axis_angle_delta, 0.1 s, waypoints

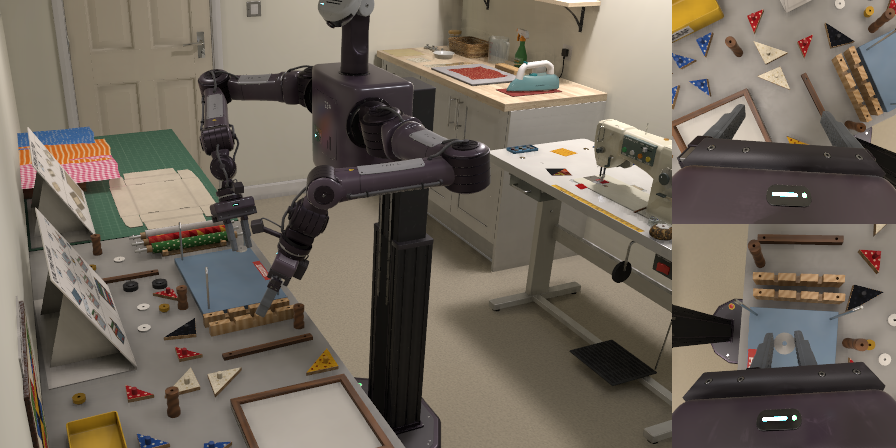R 366 -5 154, -7 45 -89, 99 16 0, 29. L 414 379 214, 37 -21 -91, -50 -87 0, 110. Base. Camera 818 1696 997, -36 -84 -41, -92 39 1

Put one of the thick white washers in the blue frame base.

right position: -5.4 1.8 0.9; rotation: -0.02 0.12 0.99 5.2; gripper: 0.0
left position: -0.1 0.1 0.0; rotation: 0.98 0.18 0.07 0.3
base: 0.0 0.0 0.0
